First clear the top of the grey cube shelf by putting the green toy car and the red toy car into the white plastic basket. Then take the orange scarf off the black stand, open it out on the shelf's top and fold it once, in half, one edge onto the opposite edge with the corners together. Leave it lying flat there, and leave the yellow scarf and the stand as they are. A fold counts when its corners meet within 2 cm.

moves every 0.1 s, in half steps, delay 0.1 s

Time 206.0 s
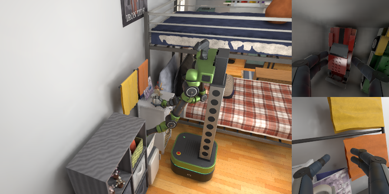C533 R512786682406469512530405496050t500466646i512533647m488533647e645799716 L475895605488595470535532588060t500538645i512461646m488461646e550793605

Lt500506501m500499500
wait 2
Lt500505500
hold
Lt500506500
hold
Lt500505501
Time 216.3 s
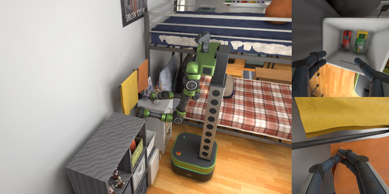C533 R486762686408463515537407494000t500495646i512503647m488503647e623786704 L480830613488595470535533588071t500545646i512457647m488457647e566783606

R531436496498512501500
R536424498500514500500
R538414498500516500500
R541404498500518500500
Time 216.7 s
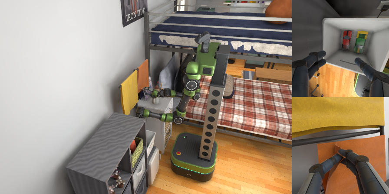C533 R491751685410463521536407491000t500495646i512503647m488503647e622785703 L480830613488595470535533588071t500545646i512456647m488456647e566783606

R541394498500520500500
R543386500500522500500
R543380500499524498500
R543374500497526500500
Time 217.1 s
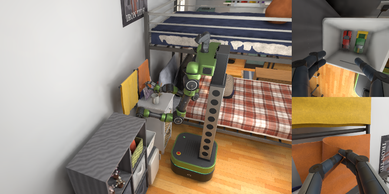C533 R498733685412463531534407487000t500495645i512503647m488503647e615784699 L480830613488595470535533588071t500545646i512456647m488456647e566783606

R538370501497526500500
R534366502500526500500
R527364503500526500500
R522362504500526500500t500532478
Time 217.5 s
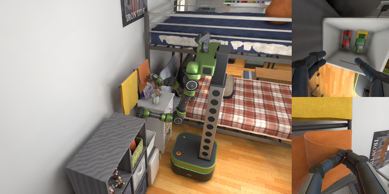C533 R504711686418464544531407483000t500495645i512503647m488503647e600779687 L480830613488595470535533588071t500545646i512456647m488456647e566783606

R518362505498526501500
R514362507500526500500
R509362508500526500500
R504362507500526500500
